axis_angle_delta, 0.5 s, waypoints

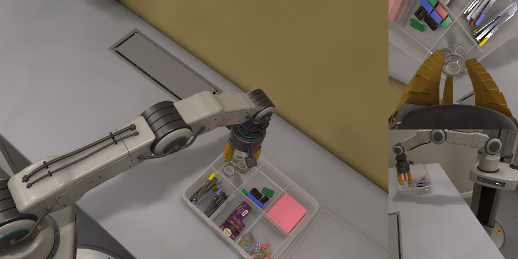R 317 -528 90, 0 0 -100, -22 98 0, 49. Camera -268 -259 1193, 52 -11 -85, -8 -99 8

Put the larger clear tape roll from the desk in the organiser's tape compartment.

position: 0.0 0.2 -1.2; rotation: -0.79 -0.10 0.61 0.4; gripper: 4.3
